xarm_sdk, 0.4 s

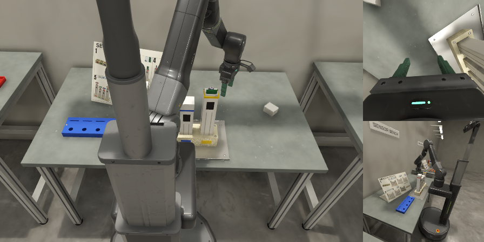R 474 -279 183, -1 1 -100, -88 48 1, 73. Base. Camera -457 -77 926, 70 0 -72, 2 -100 2
arm.set_servo_cartesian([474.1, -279.1, 182.9, 179.3, 0.0, -118.7])
arm.set_gripper_position(567)
base.move(0.0, 0.0, 0.0)

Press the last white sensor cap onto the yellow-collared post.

arm.set_servo_cartesian([500.0, -382.6, 126.4, 179.7, 0.0, -126.7])
base.move(-0.1, 0.0, 0.0)
